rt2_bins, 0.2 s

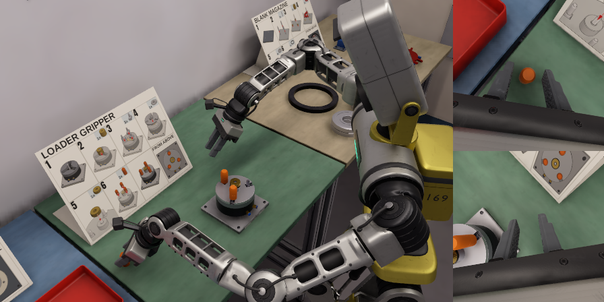R 500 -196 125, 49 26 -83, 46 -89 0, 30. L 681 164 41, 63 -6 -78, -10 -100 1, 44. Base. Camera 306 822 990, 11 -76 -64, -99 -13 -1

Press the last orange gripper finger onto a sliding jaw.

0 128 128 128 128 128 128 187 128 128 128 128 128 128 154 128 128 128
